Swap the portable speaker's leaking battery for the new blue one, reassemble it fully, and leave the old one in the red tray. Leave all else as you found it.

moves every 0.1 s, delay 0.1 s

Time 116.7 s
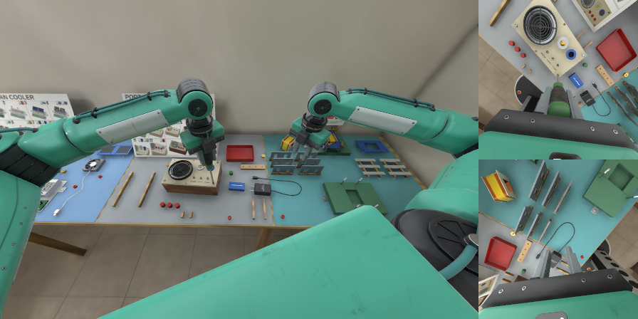C550 R555608346500600500564500423030e640561308 L476599333500600501574500567029e390560297 E480549

L499496498500467500500
L499491499500493500500e499483501
L499491499500523500500e498476499
L500495498500546500500
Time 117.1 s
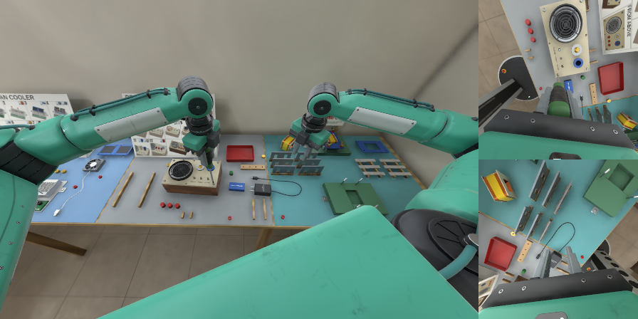C550 R555609345500600500564500423030e640561308 L476598333499600501548500588029e390558297 E480549

L500498498500556500500
L500499500500556501500
L500499500500557501500
L501499498499557500500
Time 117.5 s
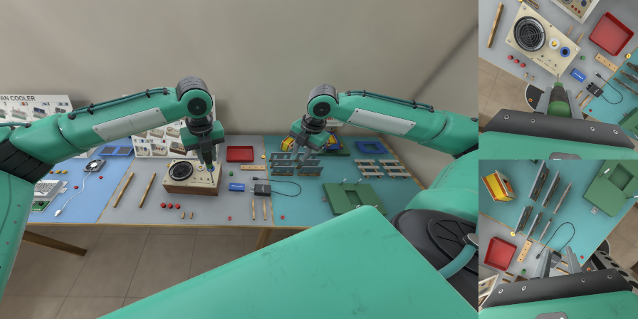C550 R555610345500600500564500423030e640561308 L476598333500600502597500525029e390556297 E480549

L500499498499557500500e500501501
L500499498500558501500
L500499498500558501500
L500499498500558500500
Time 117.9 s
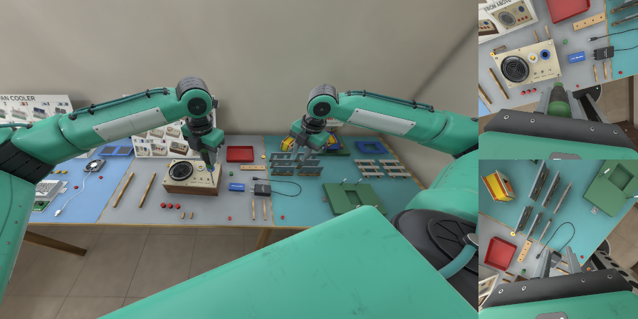C550 R555610345500600500564500423030e640561308 L476598333500600501582500443029e390557297 E480549

L500499498500558500500
L500499498500557500500
L500499497500557500500e501498501
L499499498500557500500
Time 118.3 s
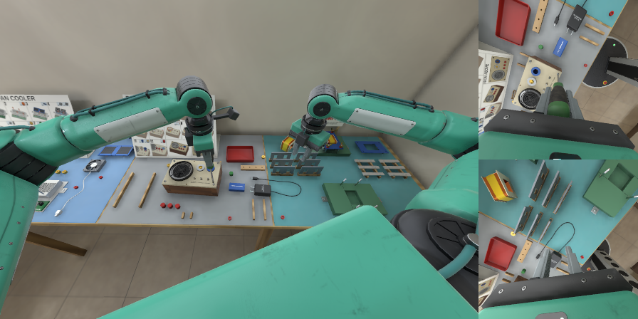C550 R555610345500600500564500423030e640561308 L477598332501600500509500400029e390558297 E480549

L498499498500557501500
L499499498500558501500
L499499498500557500500
L499499498500557500500
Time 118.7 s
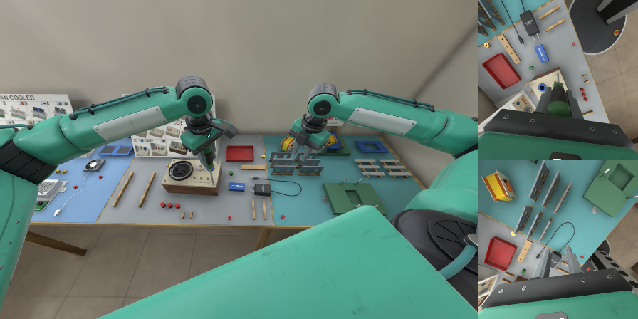C550 R555609345500600500564500423030e640561308 L476597332501600499430500428029e390558297 E480549

L498500498500557500500
L499500499500557500500e502499501
L499500499500557500500
L499500499500554500500
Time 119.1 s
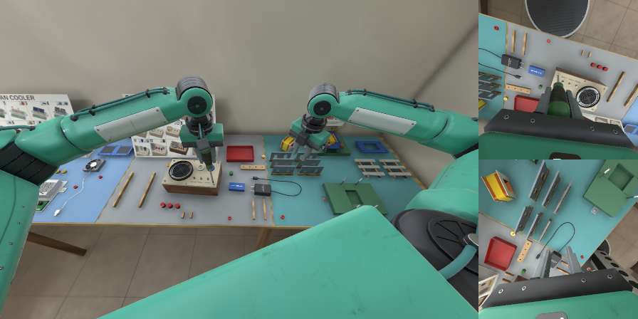C550 R555609345500600500564500423030e640561308 L476598332500600499401500516029e390558297 E480549

L498500498500534500500
hold
L499498499500502500500
L500499499
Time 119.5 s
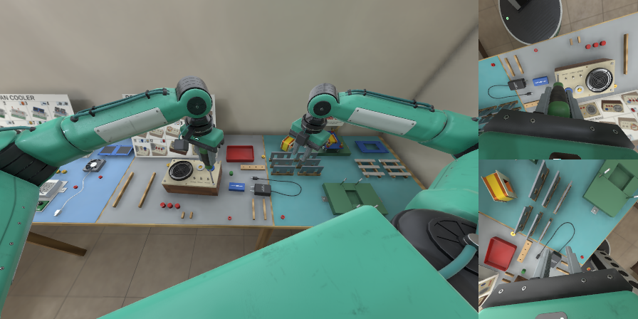C550 R555609345500600500564500423030e640561308 L476598332500600499411500545029e390559297 E480549

hold
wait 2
L500500498
L500502498
L500505498
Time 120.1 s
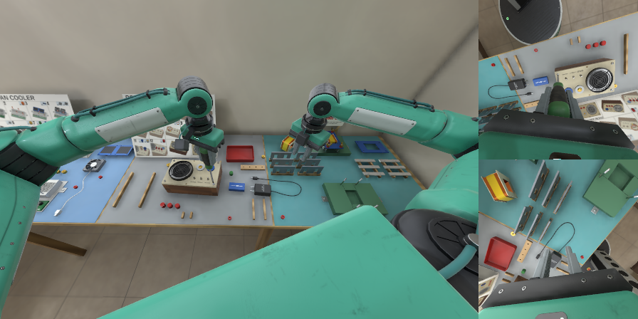C550 R555609345500600500564500423030e640561308 L476598332500600499411500545029e390559297 E480549

L500506499500496500500
L500504499500476500500
L500503498500455500500
L500503498500444499500e498501499
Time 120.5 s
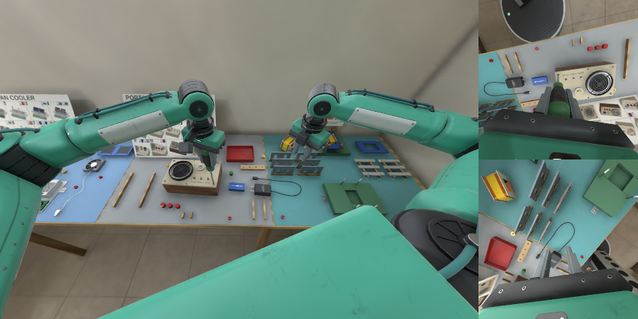C550 R555609346500600500564500423030e640561308 L476600332499600499405500531029e391560297 E480549

L500503499500442499500
L500503499500442499500
L501503499500442500500
L500503499500442500500
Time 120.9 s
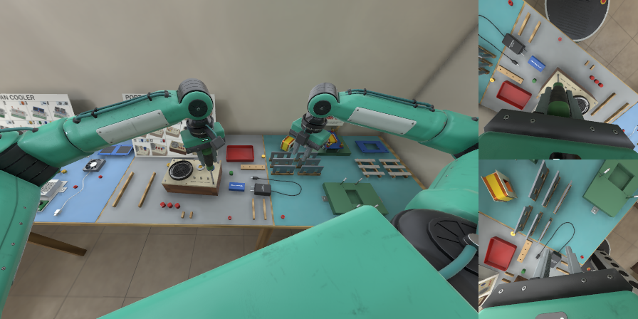C550 R555609346500600500564500423030e640561309 L476600332501600499414500450029e390559297 E480549

L500503499500441499500e501502500
L500503499500441499500
L500503499500441499500e500499500
L500503499500442499500
